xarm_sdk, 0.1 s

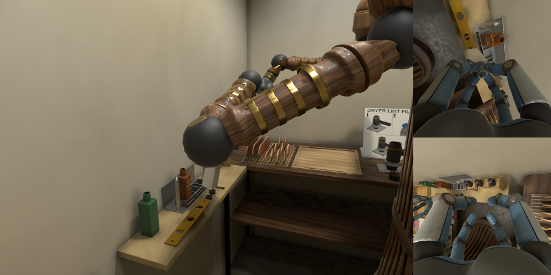R 589 -374 300, 45 42 -79, -58 -53 -62, 42, tips 0 -31 178, 31 0 179, 0 31 179, -31 0 179. L 589 37 220, 45 1 -89, 76 53 39, 19, tips 0 19 177, 20 0 178, 0 -20 178, -19 0 177. Base. Camera 201 961 552, 40 -88 -27, -91 -41 -4
right.set_servo_cartesian([588.8, -373.7, 300.1, -141.9, 0.1, -47.6])
right.set_gripper_position(185)
right.move_thumb(0.0, -31.2, 178.5)
right.move_index(31.0, -0.1, 178.8)
right.move_middle(0.0, 30.9, 178.6)
right.move_ring(-30.8, -0.1, 178.8)
left.set_servo_cartesian([589.3, 37.0, 219.8, 156.6, 13.1, 119.3])
left.set_gripper_position(82)
left.move_thumb(0.0, 18.7, 177.4)
left.move_index(19.6, 0.2, 178.0)
left.move_middle(0.1, -19.7, 177.9)
left.move_ring(-18.9, -0.4, 177.2)
base.move(0.0, 0.0, 0.0)

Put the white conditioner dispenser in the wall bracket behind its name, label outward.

right.set_servo_cartesian([588.7, -373.6, 300.1, -141.9, 0.0, -47.6])
right.set_gripper_position(186)
right.move_thumb(0.0, -30.6, 178.4)
right.move_index(31.2, -0.1, 179.0)
right.move_middle(0.0, 31.5, 178.8)
right.move_ring(-31.2, -0.1, 178.9)
left.set_servo_cartesian([612.7, -3.7, 212.3, 154.7, 12.9, 121.9])
left.set_gripper_position(19)
left.move_thumb(0.0, 9.9, 172.5)
left.move_index(3.7, -1.5, 169.0)
left.move_middle(0.0, -4.1, 168.5)
left.move_ring(-5.8, 1.2, 170.2)
